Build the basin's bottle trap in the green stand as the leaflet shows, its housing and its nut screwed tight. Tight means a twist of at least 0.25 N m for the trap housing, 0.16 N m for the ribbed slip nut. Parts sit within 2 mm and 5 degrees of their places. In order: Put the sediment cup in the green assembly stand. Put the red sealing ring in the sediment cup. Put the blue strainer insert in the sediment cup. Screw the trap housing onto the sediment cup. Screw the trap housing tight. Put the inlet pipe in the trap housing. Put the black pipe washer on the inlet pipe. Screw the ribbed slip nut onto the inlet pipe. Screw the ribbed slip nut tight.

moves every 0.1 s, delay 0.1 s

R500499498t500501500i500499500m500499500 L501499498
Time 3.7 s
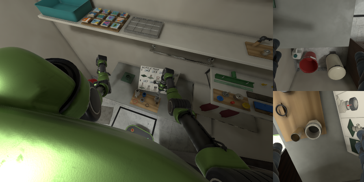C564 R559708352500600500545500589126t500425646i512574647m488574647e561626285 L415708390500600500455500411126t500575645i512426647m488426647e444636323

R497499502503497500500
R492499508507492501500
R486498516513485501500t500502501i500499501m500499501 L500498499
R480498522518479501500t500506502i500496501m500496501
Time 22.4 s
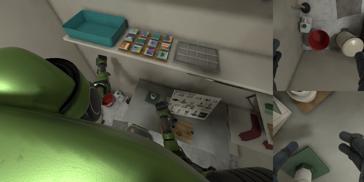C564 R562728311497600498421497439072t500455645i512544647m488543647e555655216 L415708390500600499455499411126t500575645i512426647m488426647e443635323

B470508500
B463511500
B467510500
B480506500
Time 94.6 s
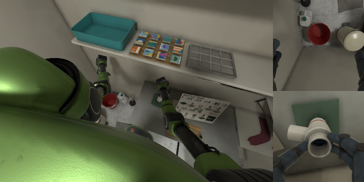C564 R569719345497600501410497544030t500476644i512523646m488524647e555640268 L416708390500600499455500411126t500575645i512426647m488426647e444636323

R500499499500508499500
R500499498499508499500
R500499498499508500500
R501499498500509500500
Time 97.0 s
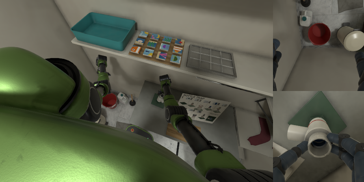C564 R569719345498600503450497587030t500476645i512522646m488524647e558634277 L416708390500600499455500411126t500575645i512426647m488426647e444636323

R500498498499509499500
R500498498500508500500
R501498497500508500500
R501498497500508500500
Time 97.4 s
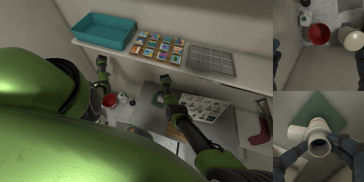C564 R568719345498600502459497591030t500476645i512522646m488524647e558632278 L416708390500600499455499411126t500575645i512426647m488426647e444636322

R501498497500509500500
R500498498500509500500
R500498498500508500500
R500498498499507500500
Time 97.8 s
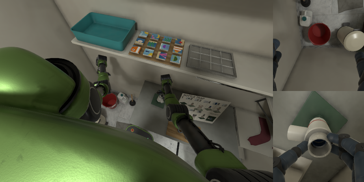C564 R568719345499600503468497595030t500476645i512522646m488524647e559632279 L416708390500600499455499411126t500575645i512426647m488426647e444636322

R501499498499505500500
R501499498500504500500
R500499498500500500500
hold
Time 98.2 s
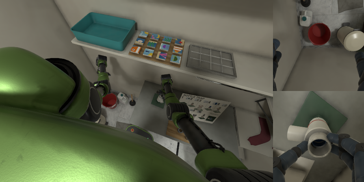C564 R569719345499600503473497596030t500476645i512522646m488524647e560631280 L416708390500600499455500411126t500575645i512426647m488426647e444636323

hold
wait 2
R501499498500502500500
R501498497500509500500
R501498497500515500500
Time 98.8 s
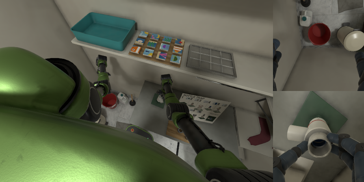C564 R568719345499600502472497596030t500476645i512522646m488524647e559631280 L416708390500600499455499411126t500575645i512426647m488426647e444636323

R501499497500514499500
hold
hold
hold
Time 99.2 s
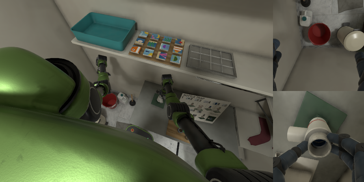C564 R568719345500600503485497599030t500476645i512522646m488524647e560631280 L416708390500600499455499411126t500575645i512426647m488426647e444636323

hold
Rt500513496i500491497m500488496
R501498498500498500500t500499500i500499500m500499500
R501498498500485500500t500499500i500501500m500501500
R501499498500471500500t500498500i500502500m500502500
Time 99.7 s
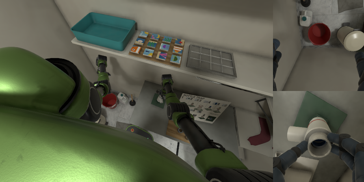C564 R569719345500600503480497598034t500474645i512523646m488525647e560631280 L416708390500600499455499411126t500575645i512426647m488426647e444636323

R500499498500460500500t500497500i500504500m500504500
R500499498500455500500t500492500i500509500m500509500
R500499498500454500500t500491500i500511500m500509500
R500497498500456500500i500508501m500506500
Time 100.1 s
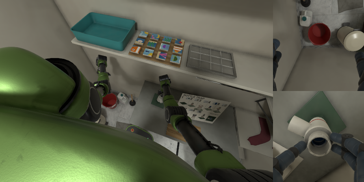C564 R569719345498600502435497576048t500467645i512531646m488533647e557635274 L416708390500600499455500411126t500575645i512426647m488426647e444636323

R501487498500470499500i500503501
R502476496500487499500
R508470489500501499500
R517471479500508500500
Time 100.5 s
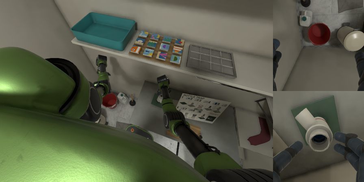C564 R569712344498600502419497559054t500464645i512535647m488535647e556640268 L416708390500600499455499411126t500575645i512426647m488426647e444636323

R528481466500510500500
R537493455500512500500
R543502448500512500500
R545506446500513500500
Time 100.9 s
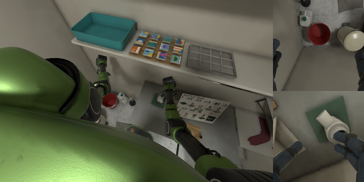C564 R580708331498600502427497569054t500464645i512535647m488535647e560647256 L416708390500600499455500411126t500575645i512426647m488426647e444636323

R545508446500512500500
R544510446499512500500
R544510447499512500500
R544511447499512500500
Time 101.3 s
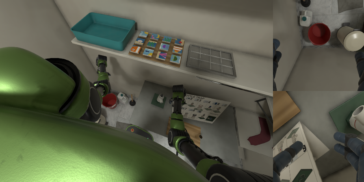C564 R596712313498600502438497578054t500464645i512535647m488535647e563651242 L415708390500600499455500411126t500575645i512426647m488426647e444635323

R544511447500512500500
R544511446500512499500m500499500
R544511447500512499500t500501501
R544512447500512499500
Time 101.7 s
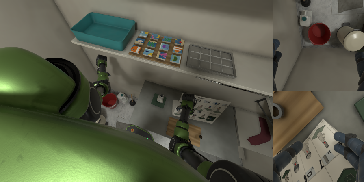C564 R611715295498600503450497586054t500464645i512534647m488534647e563654232 L415708390500600499455500411126t500575645i512426647m488426647e444635323

R544513447500512499500
R544513447499512499500
R544513447499512500500
R544513448500512500500
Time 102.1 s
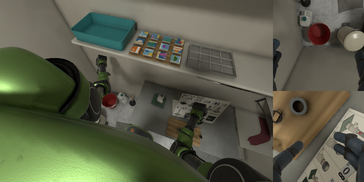C564 R624719280499600503461497592053t500465646i512534647m488534647e564654228 L415708390500600499455500411126t500575645i512426647m488426647e444635323

R544514447500512499500
R544515448499512499500
R542515449499512499500
R540516453499511499500
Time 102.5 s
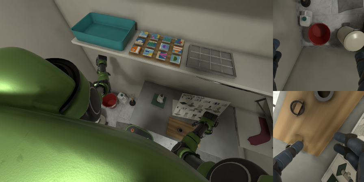C564 R639724262499600503475497597053t500465646i512534647m488534647e566654226 L415707390500600499455500411126t500575645i512426647m488426647e443635324

R533516460500510499500
R526514470500508499500
R516509482
R507504491
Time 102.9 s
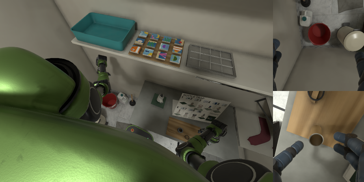C564 R650730248499600503487497599053t500465646i512534647m488534647e573653226 L415707390500600499455500411126t500575645i512426647m488426647e443635324

hold
hold
hold
hold
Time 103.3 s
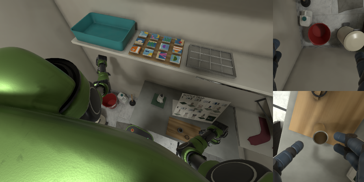C564 R651730248500600503487497599053t500465646i512534647m488534647e574653226 L415707390500600499455500411126t500575645i512426647m488426647e443635323

hold
hold
R500501500
hold
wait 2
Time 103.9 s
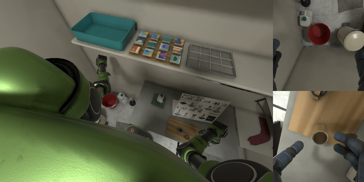C564 R651731248500600503487497599053t500465646i512534647m488534647e574653226 L415707390500600499455500411126t500575645i512426647m488426647e443635324

R500506500
R499512500
R499519500
R499522500
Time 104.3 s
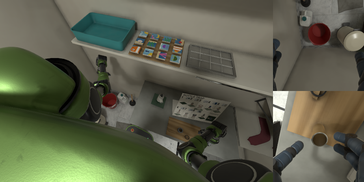C564 R651733248500600503487497599053t500465646i512534647m488534647e574653227 L415707390500600499455500411126t500575645i512426647m488426647e443635324

R499521500
R499518500500500500500
R500513500
R500509499
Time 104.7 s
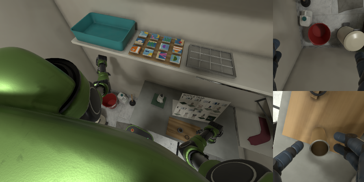C564 R651740249500600503487497599053t500465646i512534647m488534647e576652228 L415707390500600499455500411126t500575645i512426647m488426647e443635324

hold
hold
hold
Rt500505500i500495500m500496500
Rt500513500i500488500m500488500
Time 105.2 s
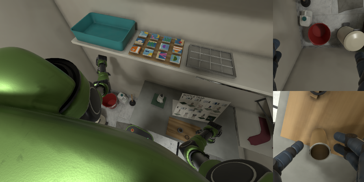C564 R651742248500600503487497599052t500465646i512534647m488534647e577652228 L415707390500600499455500411126t500575645i512426647m488426647e443635324

Ri500488500m500488500
Rt500513500i500487500m500487500
Rt500503499i500498499m500498499
Rt500507497i500495498m500495498
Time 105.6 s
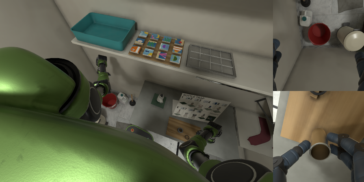C564 R651742248500600503487497599026t500478646i512521647m488522647e577652228 L415707390500600499455500411126t500575645i512426647m488426647e443635323

Rt500513495i500492497m500491497
Rt500516494i500488496m500487496
hold
Rt500509497i500492498m500491498
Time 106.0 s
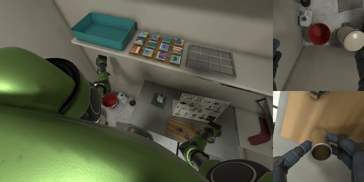C564 R651742248500600503487497599023t500481644i512521646m488521646e577652228 L415707390500600499455500411126t500575645i512426647m488426647e443635324

hold
hold
R494493506500498500500
R487486514500496500500
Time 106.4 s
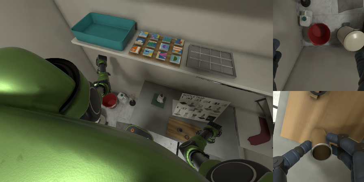C564 R650742249500600503487497599024t500481644i512521646m488522647e577652228 L415707390500600499455500411126t500575645i512426647m488426647e443635324

R478480525500493500500
R471476533500490500500
R465475539500487500500
R462475543500486500500t500510496i500490497m500489496
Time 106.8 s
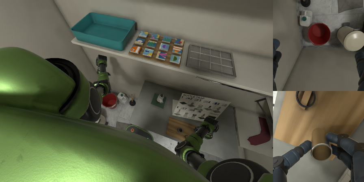C564 R643735258500600502478498598024t500481644i512521646m488522647e572653228 L415707390500600499455499411126t500575645i512426647m488426647e443635324

R460476545501486501500t500512496i500489497m500488496
R460476546501486501500t500513495i500488496m500487495
R460477546501485501500m500487496
R460477546500485501500
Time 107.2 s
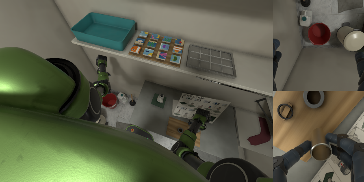C564 R630727274500600502462498592023t500481644i512520646m488521646e565654227 L415708390500600499455499411126t500575645i512426647m488426647e444635323

R460478546500485501500
R460478547501485501500
R460478547501485501500
R460478548501486501500
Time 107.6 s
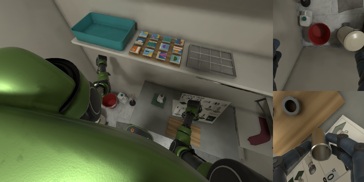C564 R614718292499600502444498583023t500481644i512520646m488521646e563654230 L415708390500600499455499411126t500575645i512426647m488426647e444635323

R460479547500486501500
R459480547500485501500
R459480547501485501500
R459481547501485501500t500511497i500491498m500489497
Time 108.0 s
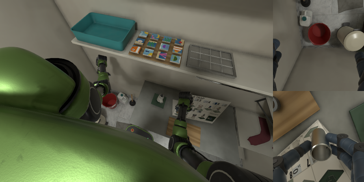C564 R602712307499600501432498573023t500481644i512520646m488521646e562653236 L415708390500600499455499411126t500575645i512426647m488426647e444635323

R459481547501486500500t500512496i500490497m500488496
R460481547500486500500t500508498i500493498m500491497
R459482548500485500500t500509497
R459484548500485501500t500510497m500490497
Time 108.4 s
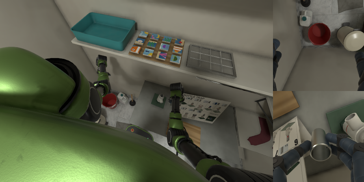C564 R587706324499600501420498560023t500480645i512520646m488521646e561650246 L415708390500600499455499411126t500575645i512426647m488426647e444635323

R460486546501486501500t500509497m500491497
R463489543501487501500t500511497i500492498m500490497
R469495536501489501500t500513496i500491497m500489496
R476501527501491501500t500514495i500489497m500487496
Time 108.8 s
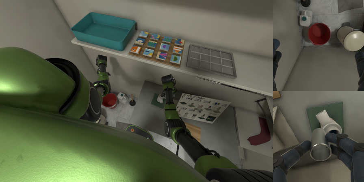C564 R574702340498600501411498546023t500480645i512520646m488521646e557645259 L416708390500600499455499411126t500575645i512426647m488426647e444636323

R485503515
R493501506500497500500
Rt500511496i500492497m500489496
Rt500509497i500494498m500491497
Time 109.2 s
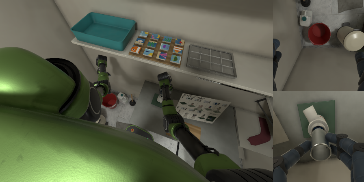C564 R569702345498600501409498540023t500480645i512520646m488521646e555642265 L416708390500600499455499411126t500575645i512426647m488426647e444636323

R501500498501500500500
Ri500493498
hold
R500500498
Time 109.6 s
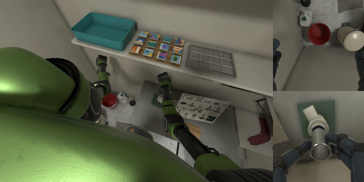C564 R569703346498600501408497540023t500480645i512520646m488521646e555642265 L416708390500600499455500411126t500575645i512426647m488426647e444636323

R500502497
R500504497
R500505497
R500506498
R500506498
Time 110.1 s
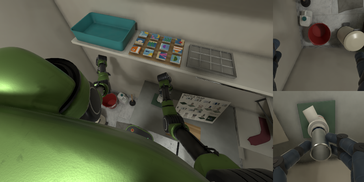C564 R569704345498600501408497540023t500480645i512520646m488521646e555642265 L416708390500600499455500411126t500575645i512426647m488426647e444636323

R501506499
R501506499
R501506499
R500507498
